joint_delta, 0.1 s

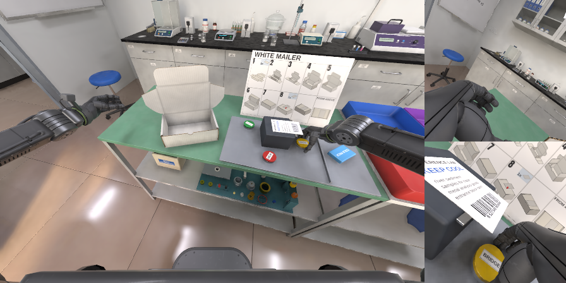R joints 93 79 -106 106 62 -45 51, 527 -389 821, 3 10 -99, 99 -16 1, 68, tips 13 0 105, 18 81 106, 3 80 105, -11 81 102, -23 80 89. L joints 85 81 -94 101 38 -8 131, 611 362 968, 59 -75 -29, -79 -62 2, 53, tips 13 -6 104, 18 -72 105, 3 -72 105, -10 -72 102, -22 -70 93. Torso joints 606. Base. Head 0 48. Camera 132 0 1274, 67 0 -75, 0 -100 0

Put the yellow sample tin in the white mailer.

R500500500500500500500492t500504500i500496499m500495500r500494500l500488503 L500500500500500500500499t500500500m500500500r500500500l500498499 B500500500 E499500
